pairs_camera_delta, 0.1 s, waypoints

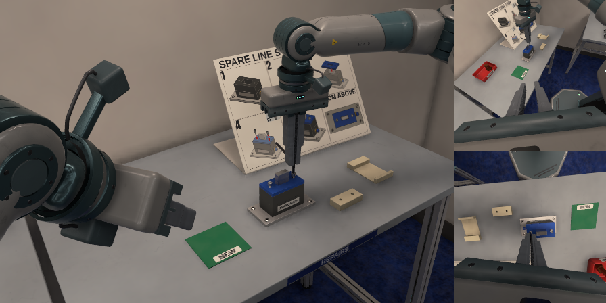R 142 14 913, 5 86 50, -95 20 -25, 4. L -64 75 498, 33 29 90, 91 16 -39, 24. Base. Camera 586, -5 -87 -49

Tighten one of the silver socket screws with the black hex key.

R: position x=+3 y=+2 z=+1 rotation rx=+1.5 ry=+26.2 rz=+14.8 grip=-4 | L: position x=+0 y=+1 z=+0 rotation rx=+0.1 ry=+0.0 rz=+0.2 | base forward=+0 left=+0 turn_left=+0.0
